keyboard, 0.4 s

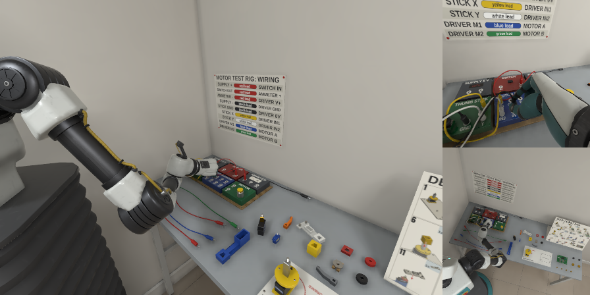R -83 496 855, 3 78 62, 97 -18 18, 1, tips 15 34 125, 16 55 126, 7 45 63, -10 43 56, -22 42 51. Base. Camera 580, -3 41 91, 100 7 0

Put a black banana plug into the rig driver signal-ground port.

> d2 f1 w2 i5 e6 j9 x1
